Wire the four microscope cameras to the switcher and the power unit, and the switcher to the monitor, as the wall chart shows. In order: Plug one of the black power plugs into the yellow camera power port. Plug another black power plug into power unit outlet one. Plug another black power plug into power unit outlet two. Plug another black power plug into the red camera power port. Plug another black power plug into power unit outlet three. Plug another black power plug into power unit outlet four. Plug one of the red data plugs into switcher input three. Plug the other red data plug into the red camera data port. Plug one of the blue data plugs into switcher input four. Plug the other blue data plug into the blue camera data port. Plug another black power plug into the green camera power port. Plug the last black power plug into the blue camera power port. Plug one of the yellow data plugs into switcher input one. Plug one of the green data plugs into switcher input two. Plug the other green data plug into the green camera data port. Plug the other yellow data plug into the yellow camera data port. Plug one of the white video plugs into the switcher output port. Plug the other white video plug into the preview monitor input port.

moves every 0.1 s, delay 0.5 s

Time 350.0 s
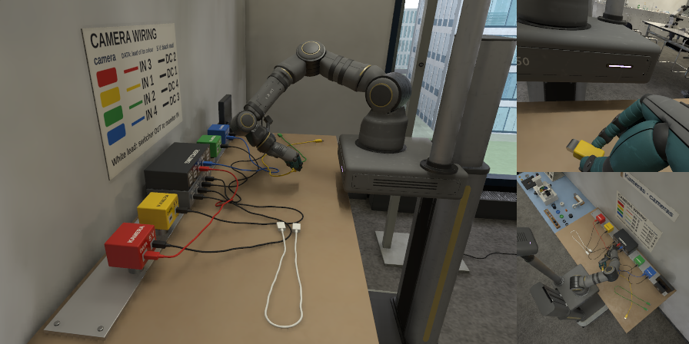C524 R528608499537582543575501434005t514527605i514550605m506538552e538531539

hold
hold
R499499498500497500500
R497498494500492500500
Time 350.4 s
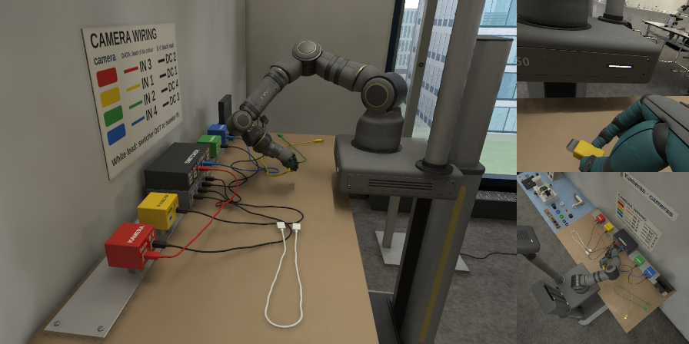C524 R528608500537582543575501434005t514527605i514550605m506538552e538531539

R494496489500486500500
R492495485500481500500
R490494482500477500500
R489494480500475500500
R489493479500474500500
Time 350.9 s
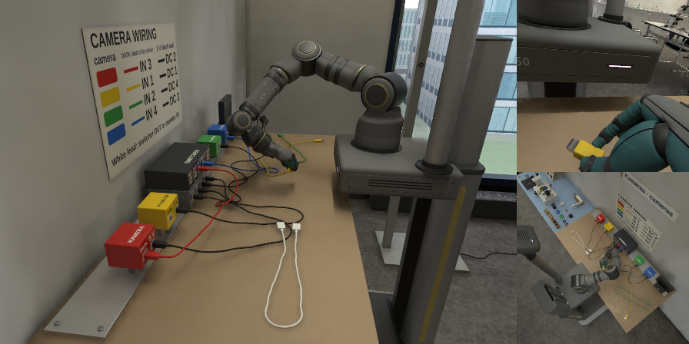C524 R527608499536582543575501434005t514527605i514550605m506538552e538531539

R489493479500474500500
R489493480500474500500
R489493480500474500500
R489493480500474500500
